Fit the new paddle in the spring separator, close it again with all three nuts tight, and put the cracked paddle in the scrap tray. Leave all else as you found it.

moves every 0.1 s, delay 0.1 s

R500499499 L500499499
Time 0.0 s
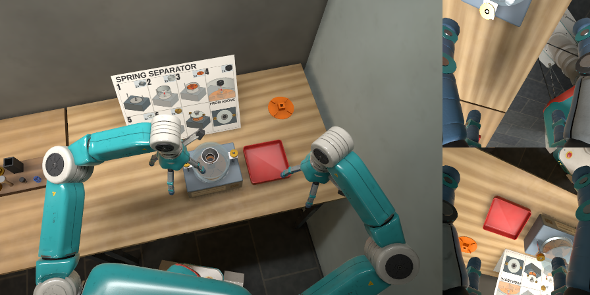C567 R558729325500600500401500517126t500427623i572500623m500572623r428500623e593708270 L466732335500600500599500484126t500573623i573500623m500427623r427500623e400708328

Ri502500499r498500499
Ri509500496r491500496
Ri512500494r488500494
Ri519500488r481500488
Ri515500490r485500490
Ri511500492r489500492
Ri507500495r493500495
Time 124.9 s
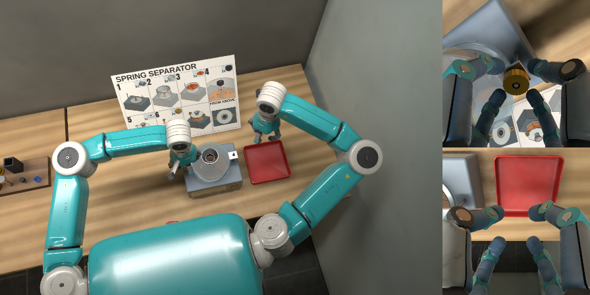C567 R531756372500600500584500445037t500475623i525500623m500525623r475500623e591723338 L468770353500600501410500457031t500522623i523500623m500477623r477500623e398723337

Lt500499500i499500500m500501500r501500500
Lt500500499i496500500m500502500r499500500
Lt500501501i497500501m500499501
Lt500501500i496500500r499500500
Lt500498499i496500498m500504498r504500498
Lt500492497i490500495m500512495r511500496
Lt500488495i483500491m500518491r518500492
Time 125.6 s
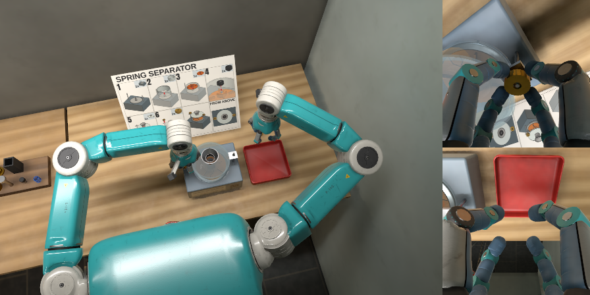C567 R531756372500600500584500445037t500475623i525500623m500525623r475500623e591723338 L468770353500600501410500457025t500520623i518500623m500481623r480500622e398723337

Lm500516492r516500492
Lr515500493
Li485500492m500514493
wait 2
L500499499500492500500
L500499499500483500500
L500499499500473500500
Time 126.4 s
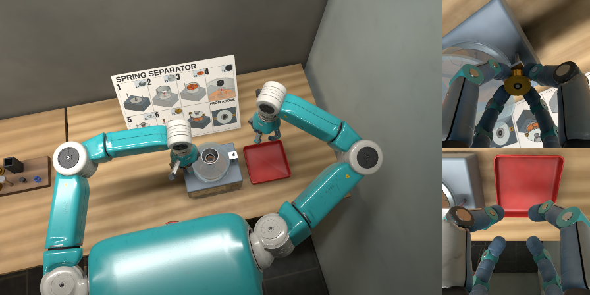C567 R531756372500600500584500445037t500475623i525500623m500525623r475500623e591723338 L469770353500600501411500454022t500518622i516500622m500483622r481500622e398723337

L500499499500466500500
L500499499500457500500
L500499499500451500500
L500499499500448500500t500489494i483500491m500516491r518500491
L500499499500448500500t500487493i481500489m500519489r520500489e500491498
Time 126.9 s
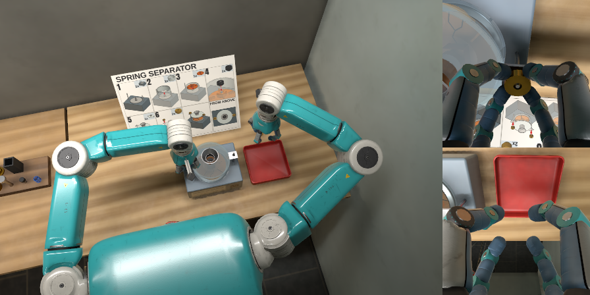C567 R531756372500600500584500445037t500475623i525500623m500525623r475500623e591723338 L468770353499600500470500405022t500518622i516500622m500483622r481500622e399721336

L500499498500448500500t500486492i479500487m500521488r522500487
L500498498500448500500i479500488r522500488
L500498498500448500500t500486493
L500498498500448500500
L500498498500447500500
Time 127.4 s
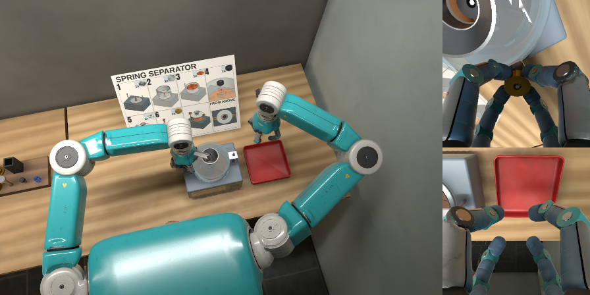C567 R531756372500600500584500445037t500475623i525500623m500525623r475500623e591723338 L468770353499600499561500421021t500517622i516500622m500483622r482500622e399716335

L500498498501448500500
L501498498501448500500
L501498498500448499500
L501498498500447499500
L501499498500448500500
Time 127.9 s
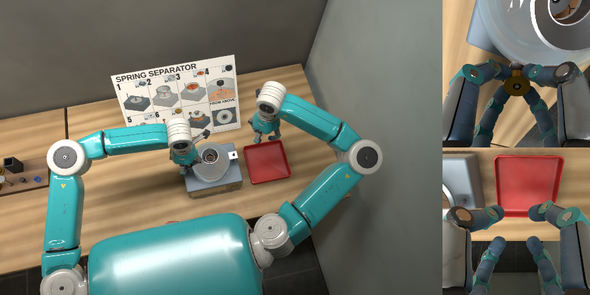C567 R531756372500600500584500445037t500475623i525500623m500525623r475500623e591723338 L468770353500600499600500506021t500518622i516500622m500483622r482500622e398712334

L502498498500448500500e503488496
L502498498500448500500
L502498498500448500500
L502498498500448500500
L502498498501448500500
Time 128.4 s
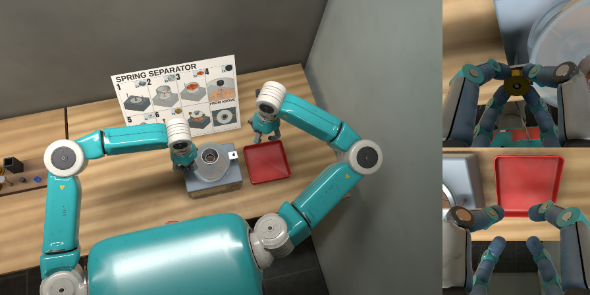C567 R531756372500600500584500445037t500475623i525500623m500525623r475500623e591723338 L468770352500600499551501586021t500517622i517500622m500483622r482500622e400706332

L502498499501448500500
L502498499500448500500
L502498499500447499500e506484492
L502498499500448499500
L502498499500448500500
